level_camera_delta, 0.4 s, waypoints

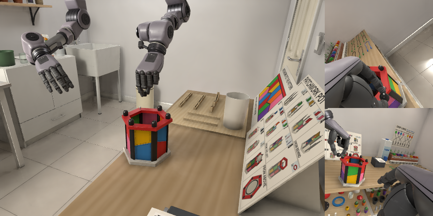R -351 243 765, 46 89 -2, 43 -24 -87, 96, tips 15 -12 123, 26 105 124, 5 106 125, -16 106 122, -40 102 103. L -54 240 706, 1 100 0, 40 -1 92, 4, tips 15 -32 124, 21 -57 126, 5 -45 63, -12 -42 56, -28 -40 51. Base. Camera 426, 1 39 92, 100 -2 0

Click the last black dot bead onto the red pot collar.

R500500501t500500500i500500500m500500500r500500500 L500500501500500500496t502492498i499507498m500500500r500500500l500500500 B541500500
